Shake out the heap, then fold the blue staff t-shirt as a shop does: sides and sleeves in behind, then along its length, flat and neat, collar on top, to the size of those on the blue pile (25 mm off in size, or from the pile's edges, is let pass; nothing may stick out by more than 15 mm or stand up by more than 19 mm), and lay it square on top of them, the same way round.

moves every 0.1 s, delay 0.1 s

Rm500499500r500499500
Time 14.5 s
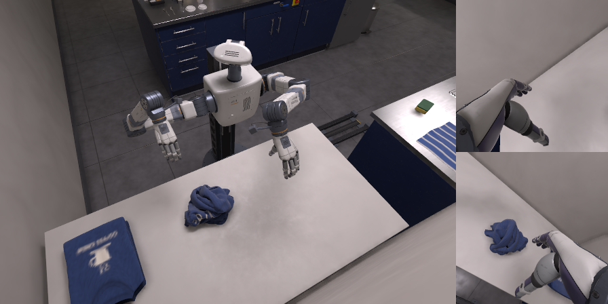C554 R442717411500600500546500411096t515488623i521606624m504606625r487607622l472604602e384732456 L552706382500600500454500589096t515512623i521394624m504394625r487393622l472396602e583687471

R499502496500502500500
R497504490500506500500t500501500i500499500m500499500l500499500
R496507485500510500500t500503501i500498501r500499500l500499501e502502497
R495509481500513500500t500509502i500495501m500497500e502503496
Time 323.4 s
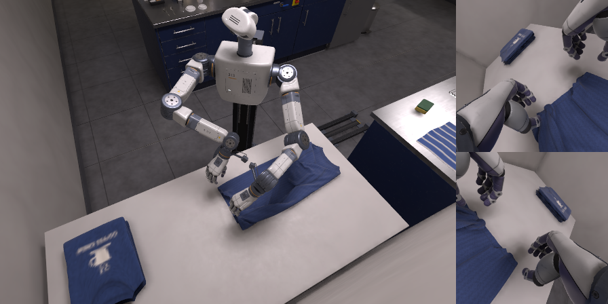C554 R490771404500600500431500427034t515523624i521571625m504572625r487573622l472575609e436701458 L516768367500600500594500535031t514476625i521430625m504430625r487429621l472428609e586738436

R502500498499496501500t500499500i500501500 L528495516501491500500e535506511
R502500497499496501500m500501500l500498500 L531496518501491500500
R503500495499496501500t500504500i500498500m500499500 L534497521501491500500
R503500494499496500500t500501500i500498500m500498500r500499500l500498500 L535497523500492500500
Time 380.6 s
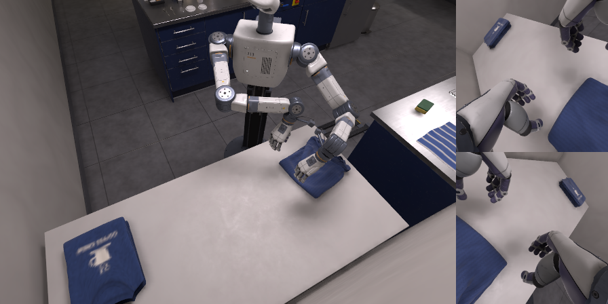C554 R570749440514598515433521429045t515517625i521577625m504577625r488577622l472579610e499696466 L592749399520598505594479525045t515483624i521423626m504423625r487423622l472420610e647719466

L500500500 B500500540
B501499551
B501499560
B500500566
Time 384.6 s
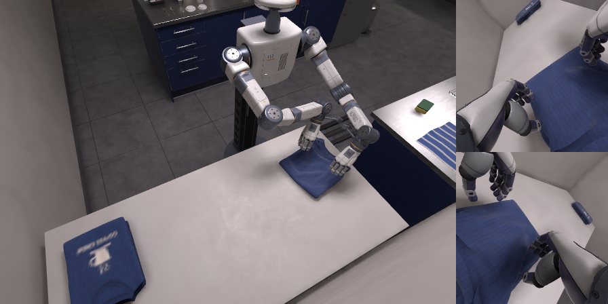C554 R613772457501600502449502414045t515517625i521577625m504577625r488577622l472579610e550709448 L640769420502600502579498561045t515483624i521423626m504423625r487423622l472420610e656726512

R500519501e500518510 L498520499
R500520501e497520510 L499521500499502501500
R500519500e496518509 L500522500
R500518500e497515508 L500524500
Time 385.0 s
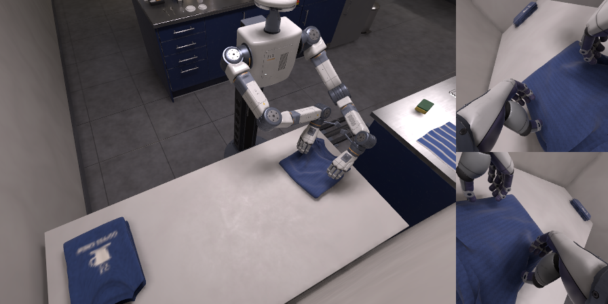C554 R613780457500600500446500416045t515517625i521577625m504577625r488577622l472579610e550716452 L640777419500600500582500558045t515483624i521423626m504423625r487423622l472420610e653727510

R500516500 L500523500
R500514500 L500520500
R500509500 L500511500
R499504500 L500504500
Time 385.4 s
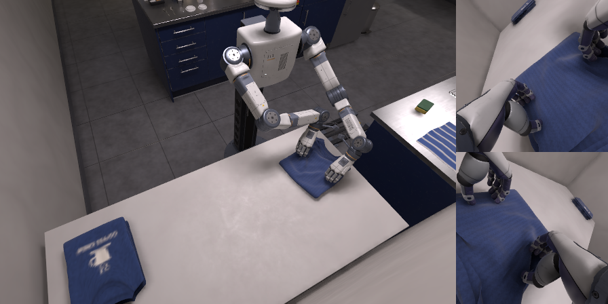C554 R613786457500600500446500416045t515517625i521577625m504577625r488577622l472579610e550720455 L640786419500600500582500558045t515483624i521423626m504423625r487423622l472420610e651729510

hold
hold
hold
L500501500
R500501500
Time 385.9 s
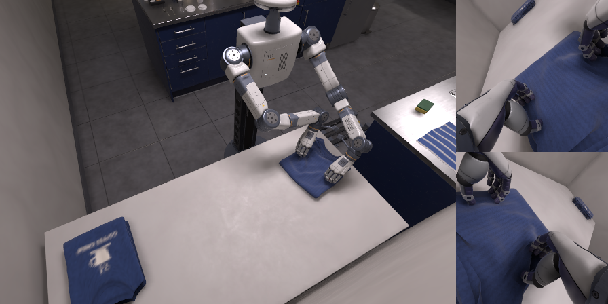C554 R612786457500600500446500416045t515517625i521577625m504577625r488577622l472579610e549721455 L640786419500600500582500558045t515483624i521423626m504423625r487423622l472420610e650729509

R500502500 L500502500
R500503500 L500502500
L500502500
R500502500 L500502500
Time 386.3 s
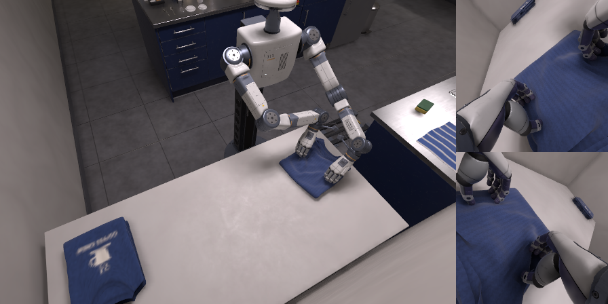C554 R612787457500600500446500416045t515517625i521577625m504577625r488577622l472579610e549721455 L640787419500600500582500558045t515483624i521423626m504423625r487423622l472420610e650729509

R500502500 L500503500
R500502500
R501502500 L500502500
R501502500 L500502500
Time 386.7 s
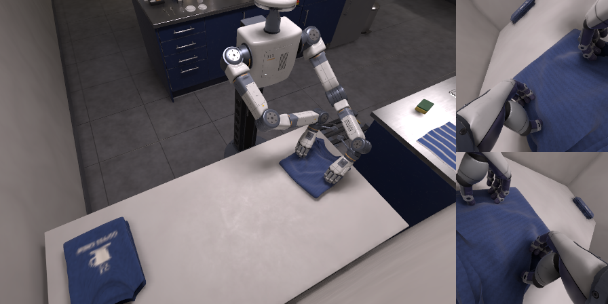C554 R612788457500600500446500416045t515517625i521577625m504577625r488577622l472579610e549721455 L640788419500600500582500558045t515483624i521423626m504423625r487423622l472420610e650729509

R500502500 L500503500
R500502500t500499500
L500502500
R500501500 L500501500
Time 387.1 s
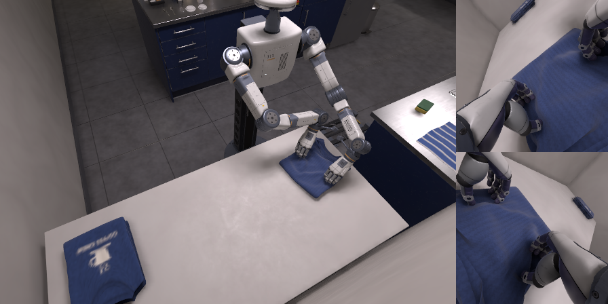C554 R613788457500600500446500416045t515517625i521577625m504577625r488577622l472579610e550722456 L640789419500600500582500558045t515483624i521423626m504423625r487423622l472420610e650729509

hold
hold
Ri499501500
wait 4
Rt501499499
Ri501500500
R500501499
R500502499499500500500t500499500 L500501499
R499502499 L500502499499499500500
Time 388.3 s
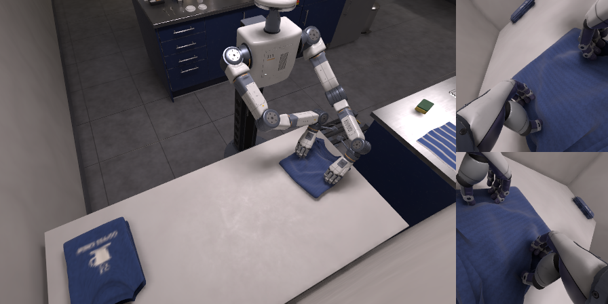C554 R613789457500600500446500416046t515516624i521577625m504577625r488577622l472579610e549722456 L640789419500600500582500558045t515483624i521423626m504423625r487423622l472420610e649729509

R500502500 L499502499
R500502500t500500501 L500503500500500500500
R500502500i500501500 L500502500
R500502500 L500502500
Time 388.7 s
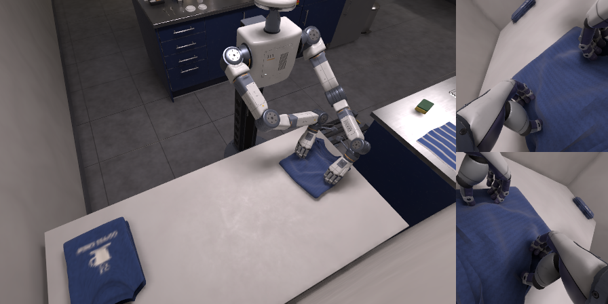C554 R612789457500600499446500416046t515516624i521577625m504577625r488577622l472579610e549722456 L640789419500600499581500558045t515483624i521423626m504423625r487423622l472420610e649730509

R500502500 L500502500t501501500
R500503500 L500502500
L500502500
R500502500 Lt500501500
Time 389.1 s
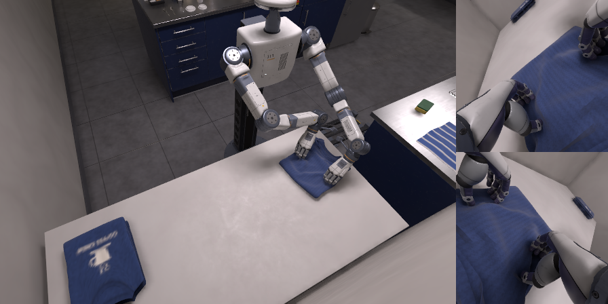C554 R612790457500600499446500416046t515516624i521577625m504577625r488577622l472579610e549722456 L640790419500600500581500558045t515483624i521423626m504423625r487423622l472420610e649730509

R500502500i499500500
R499502500500499500500 L500502500500499500500
R497502499500498500500 L499502501500497500500m500499500
R494502498500496500500 L499502502500496500500
R491502497500495500500t499500500 L499501503500495500500i500499499
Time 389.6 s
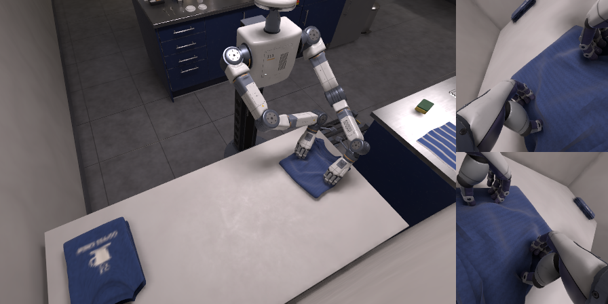C554 R612790457500600499447500415046t515516624i521577625m504577625r488577622l472579610e549723456 L639790419500600500580500560046t515484624i521423626m504423625r487423622l472420610e649730510

R489501496500494500500t499500500i500501500 L498501503500494500500
R488502496500493501500 L498502504500493500500
R488502496500493501500 L498502504500493500500
R488502496500493500500i501501500 L498502505500493500500
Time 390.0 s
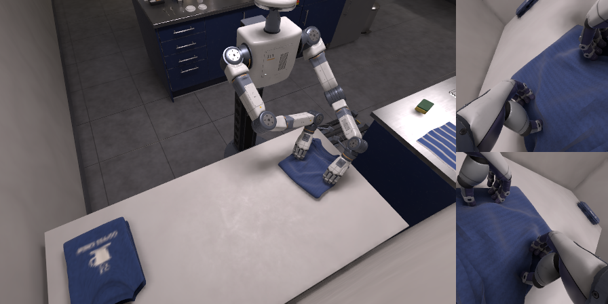C554 R608790456500600499454500411046t515516625i520577625m504577625r488577622l472579610e544722452 L639791420500600499575500566046t515484624i521423625m504423625r487423622l472420610e650733514

R487501495500492500500 L498502505500492500500i500499501
R486502494500491501500 L498502506501491501500
R486502494500491501500 L497502506501491501500i500500501
R485502495500490500500t499500500 L497502507500491500500r500500499
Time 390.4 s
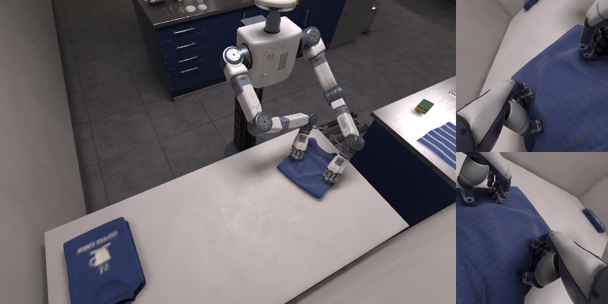C554 R604790454500600499464499407046t515516625i521577625m504577625r488577622l472579610e539721448 L638791422500600499568500574046t515483624i521422625m504422625r487422622l472420610e651736518

R485502494500490500500 L497502508500490500500
R485502494500490501500t498501500 L497502509500489500500
R485502493500489501500m501500500 L497502508500489500500m500500501
R485502493500489501500i499502501 L497503509500489500500r500500501
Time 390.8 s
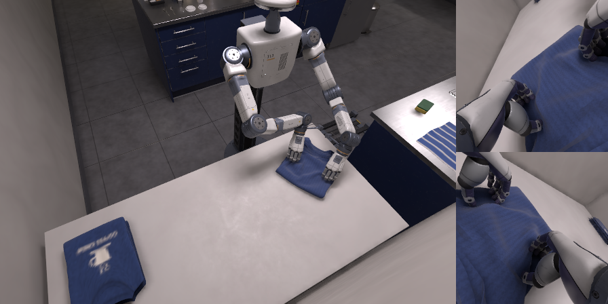C554 R598790452500600499477499403046t515516624i521577625m504577625r488577622l472579610e532719444 L636791425500600499557501582046t515483624i521423626m504422625r487422621l472420610e652740525

R485502493500489500500 L497502510501489500500
R486502493500489500500 L496502511501489500500
R486502493500488500500i500501500 L496503511501488500500
R487502493501488501500t499500500m499500500 L496503511500488500500i500500499
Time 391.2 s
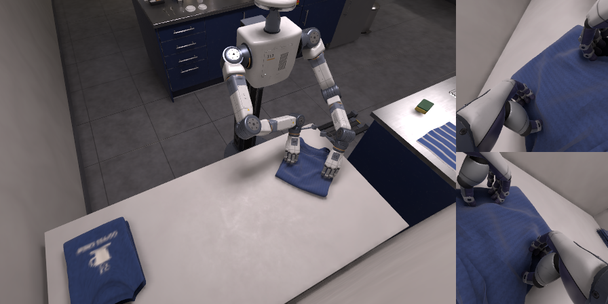C554 R593790450501600499493499400046t515517625i521577626m505577625r488577622l472579610e524716440 L635791429500600500544500590046t515483624i521422626m504422626r487422622l472420610e652743531

R487502493500488501500 L496502512500488500500m500501499
R488502492500488501500 L496503513501488500500
R488502493500488501500 L495503513501488500500i500501500
R489502493500488500500 L495503513501488500500r500500499
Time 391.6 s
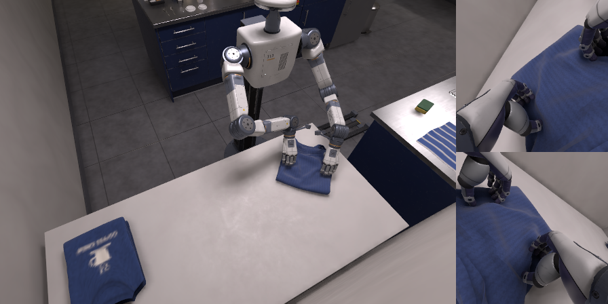C554 R589791447500600499509499400045t515517624i521577626m504577625r488577622l472579610e517713437 L633791433500600499528501596046t515483624i521423625m504423625r487422622l472420610e651747537

R489502492500488500500 L495502513500488500500
R490502492500488500500i500501499 L495503513500488500500
R491502493500488501500t499499499 L495503513501488500500t500502501
R492502493500488501500 L495502513501488500500i500500501
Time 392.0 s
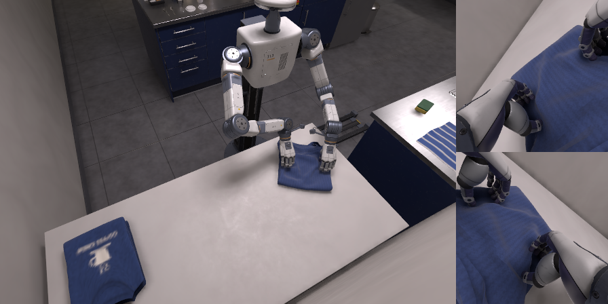C554 R585791444500600499526499403045t515517624i521577625m504577625r488577622l472579610e509709435 L631791438500600499512501599045t515483624i521423625m504423625r487422621l472420610e648750543

R493502493500489500500 L495502514501488500500m500500501r500500501
R494502493500489500500t500499500m500501500 L494503514501489500500t501502500
R494502494500489500500t500500501i500501501 L494503513501489500500
R494502494500489500500 L495503513500489500500
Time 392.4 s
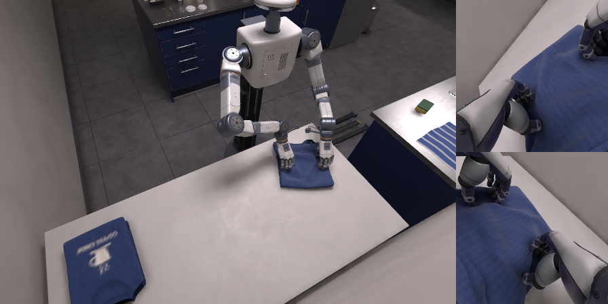C554 R582791442500600500541499409046t515516624i521577625m504577625r488577622l472579610e504706433 L629791444500600499496501600046t515483625i521423626m504423626r487422622l472420610e643754549

R495502494500489500500i500500501 L495503513500489500500
R496502494500490501500 L495503513501490500500
R497502494500490501500 L495503512501490500500t501502500
R497503494500490500500 L495503511501491500500i500500499
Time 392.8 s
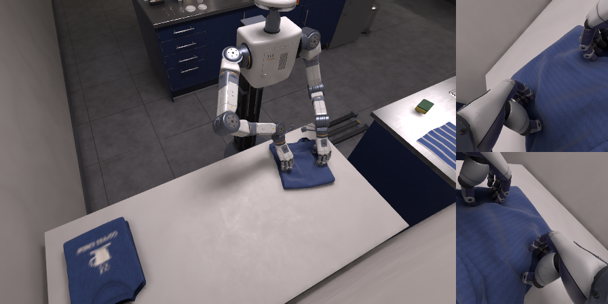C554 R581791440500600500554500416046t515516624i521577626m504577625r488577622l472579610e499703433 L627791449500600499481501598046t515483625i521423626m504423626r487422622l472420610e638756553

R497502495500491500500t499500500 L494503511501491500500m500500499r500500499
R498502496500492500500 L495503511501491500500
R499502496500492500500m501500501 L495503510501492500500
R499502495500492500500t498500500 L496503509501492500500t500502500
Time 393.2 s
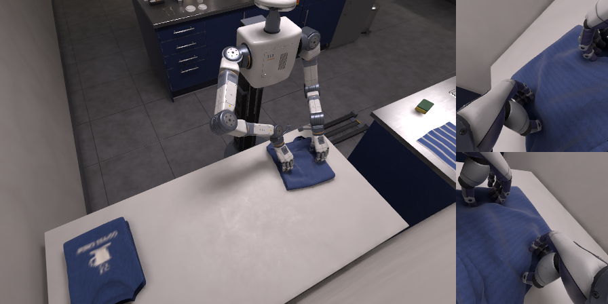C554 R580791439500600500564500423046t515516624i521577626m504577625r488577622l472579610e496701432 L625791453500600499469501595046t515483625i521423625m504423625r487423621l472420610e633758557

R499502496500493501500 L496503509501493500500r500500501
R499503497500494501500i500502500 L497502508501493500500i500501500
R500502497500494500500m499500500 L497503507500494500500m500500501
R500502497500495500500 L497503506500495500500
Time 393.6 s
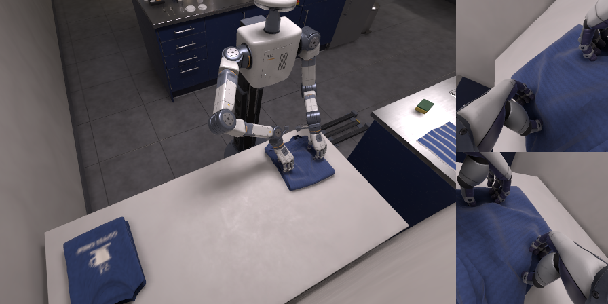C554 R580791438500600500571500430046t515516624i521577626m505577626r488577622l472579610e495699432 L623791456500600499460501592046t515483624i521423625m504423625r487422622l472420610e629760559

R500502497500496500500t499500500m499500499 L498503505501497500500
L499503503501498500500
hold
Ri501502500 Lt500503500i500501501
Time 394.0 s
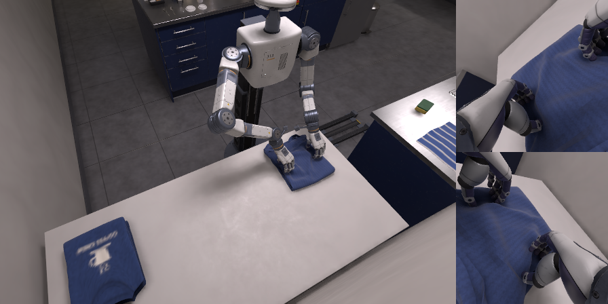C554 R580791437500600500575500434046t515516624i521577625m504577625r488577622l472579610e495698432 L622791458500600499455501589046t515483624i521423625m504422625r487422622l472420610e626760560

hold
Lm500501500
hold
Ri500502500
R499502499m501500501 L500503501t500502500r501499499
R498502501 L499502503i500500499
R497502504 L497503505
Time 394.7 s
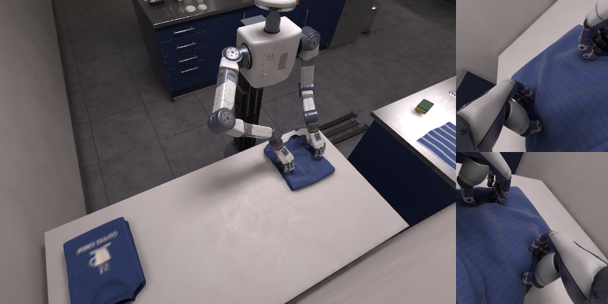C554 R580791437500600500575500434046t515516624i521577625m504577625r488577622l472579610e494698432 L622791458500600499455501589046t515484624i521423626m504423625r488422621l472420610e626760560

R496502507t500500499 L496503508
R495502509t500499500 L496502510t500501500r499500501
R494502511m500500499 L495502511
R494502512i499499500 L494503512
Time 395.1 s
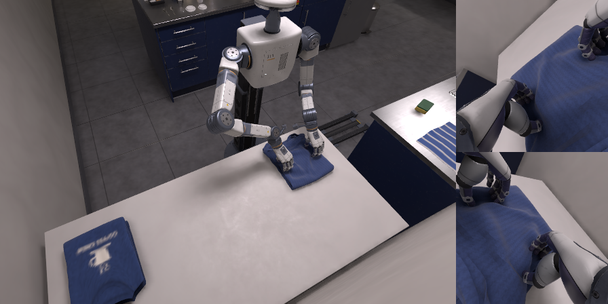C554 R579791440500600500575499434046t514518624i521579625m505578626r488578622l472579610e493699432 L621791461500600499455501589046t515484624i521423625m504423625r488422621l472420610e626761563

R493502513t501498500 L494503513
R493502514m499499500 L493503514i500500501
R492503515t501497500i500499500 L493502515
R492503516i500498500 L492503516m499500500r500501500
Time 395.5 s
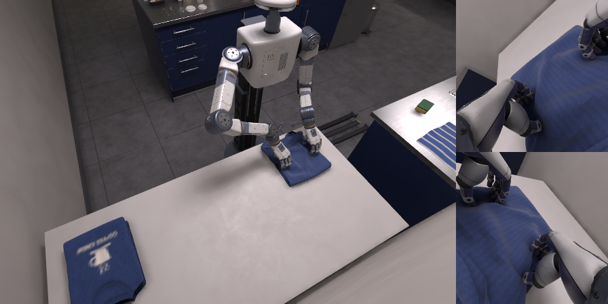C554 R577791444501600500575499434046t515518624i520579625m504578625r488578622l472579610e491700433 L618791465500600499455501589046t515484624i521423625m504423625r487422622l472420610e624761567

R492502516t501497501 L492503517
R491502517i501498500 L492503517t500501501
R491502517 L492502518
R491503517m501500500 L492502518i501500499m501500500
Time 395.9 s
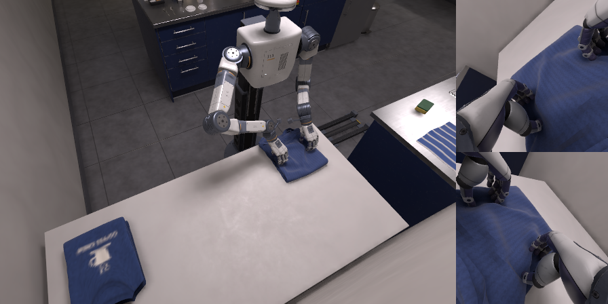C554 R573791451501600499575499434046t515516625i521577625m504577625r488578622l472579610e489703434 L615791472500600499455501589046t515483624i521423626m503423625r487423622l472420610e623760573

R491503518 L492503518
R491502518 L492503517
R491502518 L491503517r500500499
R491503517 L492502517i500501500
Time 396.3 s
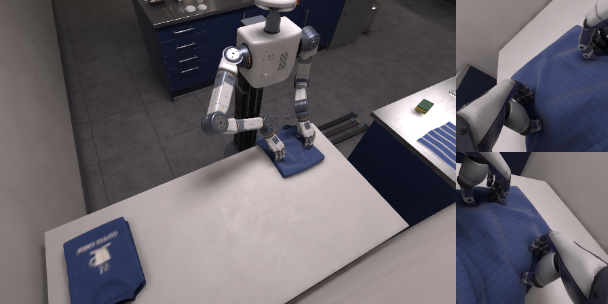C554 R570791458501600499575499434046t515516625i521577625m505577625r488578622l472579610e487706435 L611791479500600499455501589046t515483625i522422625m504423625r487423622l472420610e621759580

R491503516 L492503517t499502500i499501500
R491502517i500499501 L492503517
R492502516m499501501 L493502516r500500501
R492502515 L493502515t500503499
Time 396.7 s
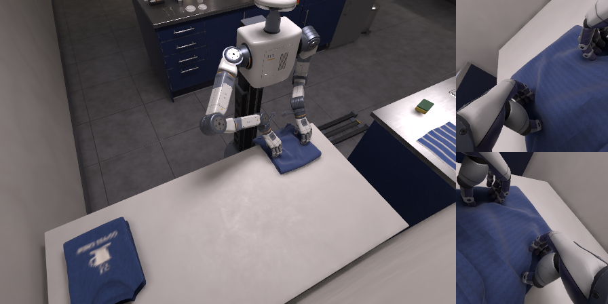C554 R567791464501600500575499434046t515516625i521577626m505577625r488578622l472579610e485708437 L608791485500600499455501589046t515483625i521423625m504423625r487423621l472420610e620758586

R493503513 L493503514
R493503513m500500499 L493503513
R493502512i500499499 L494502512
R494502511 L495502511m499500500
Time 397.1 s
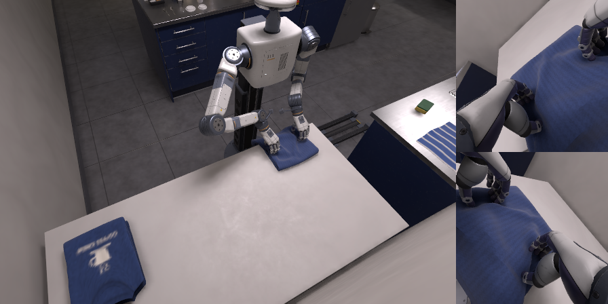C554 R564791470501600500575499434046t515516625i521577626m504577625r488578622l472579610e483711438 L606791491500600499455501589047t515484624i521423625m504423625r487423622l472420610e618756592

R495503509 L496503509t500501501i500501501
R495502508t500499500 L497503508
R497502505i499500500 L498502505r500499500
hold
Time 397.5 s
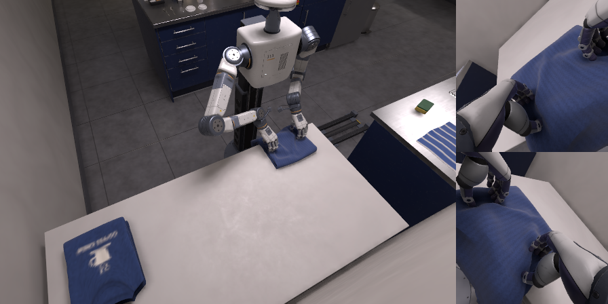C554 R562791473501600500575499434046t515516625i521577625m504577625r488578622l472579610e483713440 L604791494500600499455501589046t515484624i521423626m503423625r487423622l472420610e617755595

hold
R499502500 Lt501501500m501500500
hold
Ri501499500 Lr500500499
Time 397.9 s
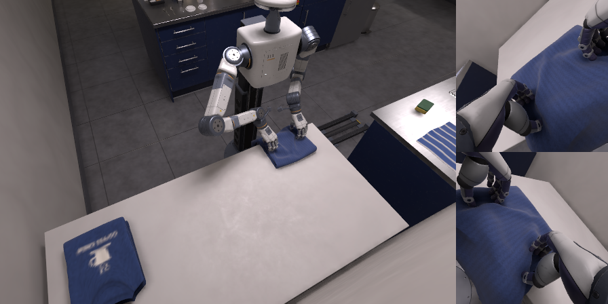C554 R562791473501600500575499434046t515516625i520577625m504577625r488578622l472579610e482713440 L604791494500600499455501589046t515484624i521423626m504423625r487422622l472420610e617755595

Rt501499499 Li500500499
hold
Lr500500501
Lm500501501
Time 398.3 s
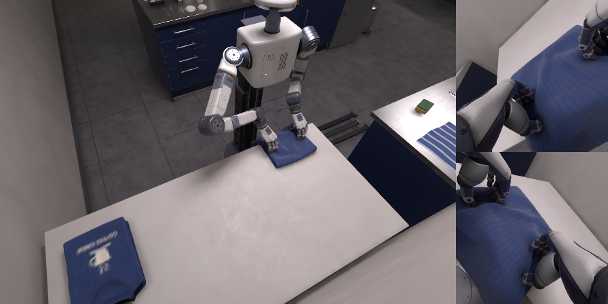C554 R562791473500600500575499434046t515516624i521577625m504577625r488578622l472579610e482713440 L604791494500600499455501589046t515484624i521423625m504423625r487422621l472420610e617755595

Rt500499501
hold
hold
Li501501500
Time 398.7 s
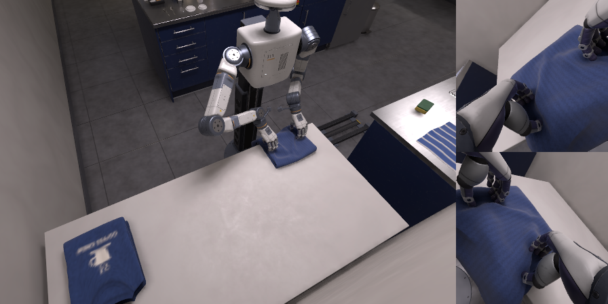C554 R562791473501600500575499434046t515516624i521577625m504577625r488578622l472579610e482713440 L604791494500600499455501589046t515484624i521423625m504423626r487422622l472420610e617755595

hold
hold
hold
hold
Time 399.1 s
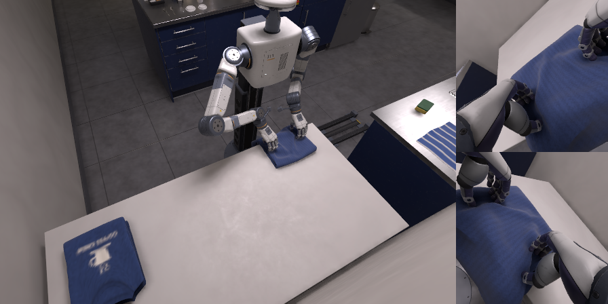C554 R562791473500600500575499434046t515516624i521577625m504577625r488578622l472579610e482713440 L604791494500600499455501589046t515484624i522423625m504423626r487422622l472420610e617755595

Ri500500501 Li499500500m500500499r500500499
hold
Li499500501
hold
Lt500501500r500500501
Ri500500499
R500502499 L500503499m499500501
R500502497 L501503497
R502502494 L502502495
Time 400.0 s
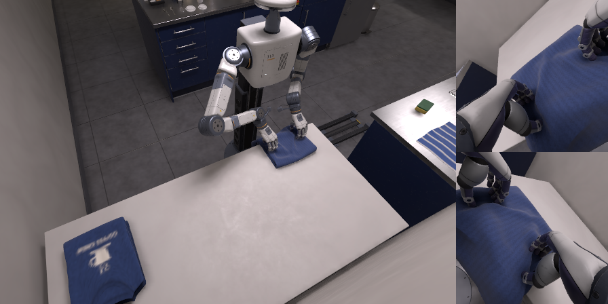C554 R562791473501600500575499434046t515516624i521577625m504577625r488578622l472579610e482713440 L604791494500600499455501589046t515484624i521423626m504423625r487423622l472420610e617755595

R503502492t500500501 L503502493i501499499
R504502490 L505503491m500499500r500499500
R505502489 L506502490t501499500
R505502487t500502500m500500501 L506502489i500498500m501498500
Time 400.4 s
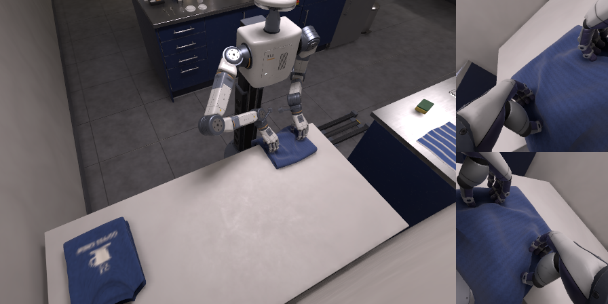C554 R564791471500600500575500434047t515515625i521576625m504577625r488578622l472579610e483712439 L605791491500600499455501589047t515486624i521424625m503424625r488423622l472420610e618756593

R505502487t500502499 L506502488t500498500
R505502487t500503499i500502500 L506502487t500497501m500497501
R505502487i500502501 L506502487
R506502487t499502500 L506502488
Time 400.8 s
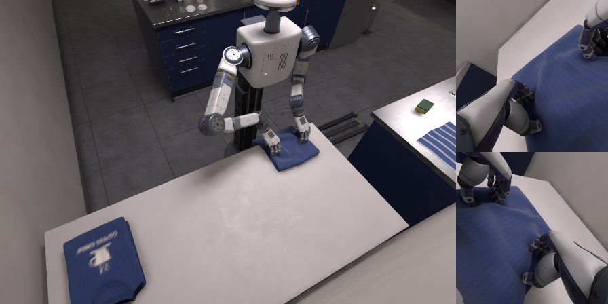C554 R566791466500600500575500434046t516516624i521576625m504577625r488578622l472579610e483711438 L607791487500600499455501589047t515484625i521423625m504423625r488422622l472420610e618757589

R506502486i500502501 L506502488
R505502487 L506502488
R505502488 L506502488t501498499i500500501
R504502488 L506503489
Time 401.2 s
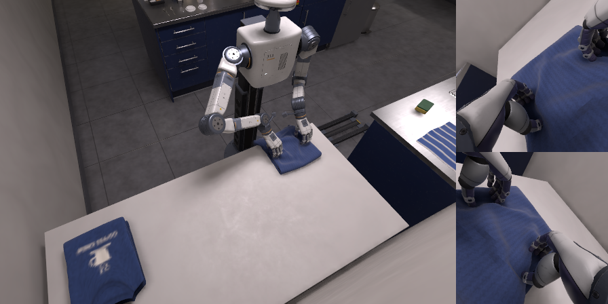C554 R568791462500600500575500434046t515516625i521576626m504577626r488578622l472579610e483709438 L609791483500600499455501589046t515484625i521422625m504423625r488422622l472420610e619759585

R504502489i500503500 L506502490
R504502490 L505502491
R504502492t499502499m501500499 L504502493
R502502494 L502502495
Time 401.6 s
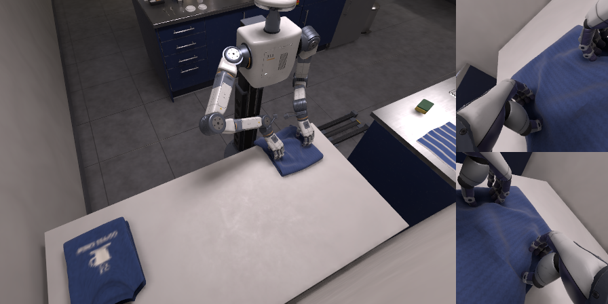C554 R569791459500600500575500434046t515516625i521577626m504577626r488578622l472579610e484708437 L611791480500600499455501589045t515483624i521423626m504423625r488422622l472420610e620759581

Ri500502500
L501502498t500500499
Rm499500500 Li500500499m501498500
Rt500500501m499500501
Lt500499500
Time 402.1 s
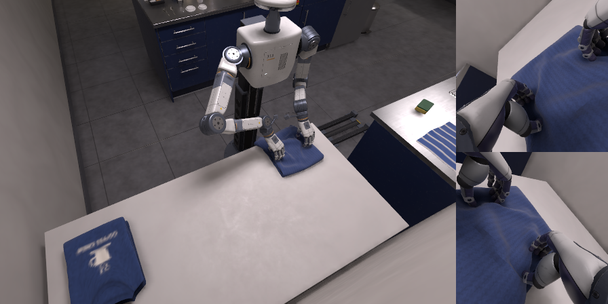C554 R570791458500600500575500434045t515517624i521577625m504577625r488578622l472579610e484708437 L611791479500600499455501589046t515483624i521423625m504423625r488422622l472420610e620760580

hold
Lt499499501m500499501
R500502498 Lm499499501
Rt500499500
R500499498 L501500499
R500493498e500492500 L501493499i500500501e501492500
R500485498e501483500 L501485499m500499500e500483500
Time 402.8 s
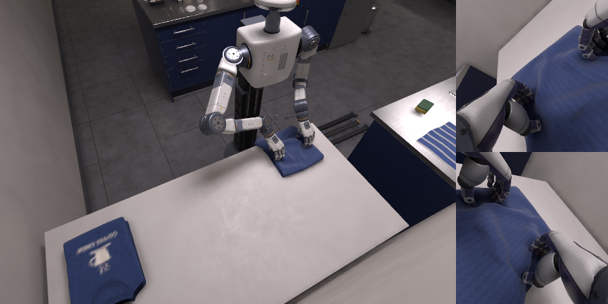C554 R570790458500600500575500434046t515517625i521578626m504577626r488578622l472579610e484708437 L611791479500600499455501589046t515483624i521423625m504422626r488422622l472420610e620760580

R500476499e500476500 L500476499e500477499
R500471501i500499500e499474499 L500472500t501501500m500501500e500477499
R500473500i500498500e499476499 L500473501m500501500e500478499
R500478499e500478500 L500478500e500479500
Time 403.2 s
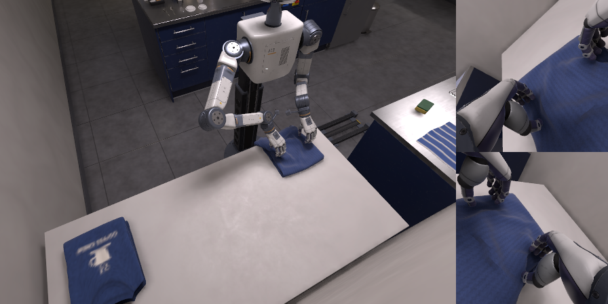C554 R570782458500600500575500434047t515516625i521579626m504577626r488578622l472579610e484700437 L612782479500600500455500589046t515483625i521423626m504422626r488422622l472420610e620752580

R500479499e500479500 L500479500e500478500
R500479500e500478500 L500479499e500478500
R500482501e501480501 L500482500e500478501
R500490501e502486501 L500490500e500482502
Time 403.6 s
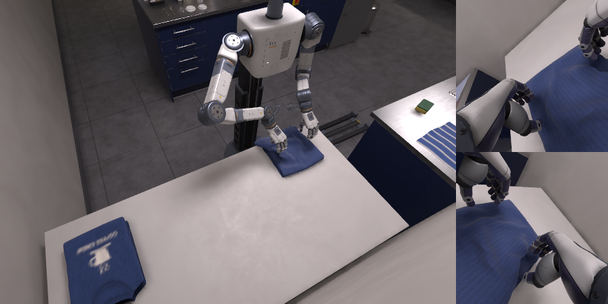C554 R570771457500600500575500434046t515516625i521577626m504577626r488578622l472579610e484690437 L612772478500600500455500589046t515484625i521423626m504422626r488422622l472420610e620743580

R500497500
L500500500
hold
hold
